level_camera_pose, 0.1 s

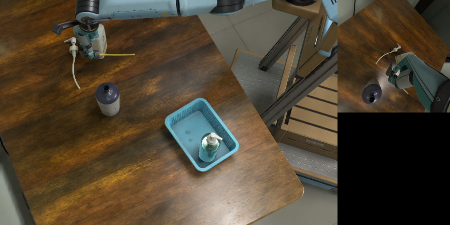R -221 1374 812, 19 89 -42, -48 46 75, 0, tips 15 37 124, 16 57 125, 7 45 64, -10 42 57, -22 42 52. Camera 1591, 2 91 40, 100 -3 0
R445844453519589458452546575000t500500500i500500500m500500500r500500500l500500500

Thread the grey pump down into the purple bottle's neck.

R440834450506584445444548568000t501506498i501493498
